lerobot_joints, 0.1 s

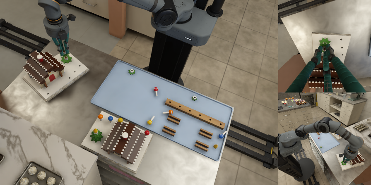R joints 13 43 53 63 -21 76 -106, 482 -430 93, 0 -1 -100, -48 88 -1, 16. Torso joints 755. Base. Camera 1061 177 1008, -50 -16 -85, -43 90 8
{"j1.pos": 12.6, "j2.pos": 43.2, "j3.pos": 52.9, "j4.pos": 62.5, "j5.pos": -21.4, "j6.pos": 75.6, "j7.pos": -105.7, "grip.pos": 13, "t1.pos": 754.8, "forward.pos": 0.0, "left.pos": 0.0, "turn_left.pos": 0.0}

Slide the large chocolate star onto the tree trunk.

{"j1.pos": 12.2, "j2.pos": 43.7, "j3.pos": 53.7, "j4.pos": 62.9, "j5.pos": -20.8, "j6.pos": 74.1, "j7.pos": -105.3, "grip.pos": 11, "t1.pos": 754.8, "forward.pos": 0.0, "left.pos": -0.1, "turn_left.pos": 0.0}
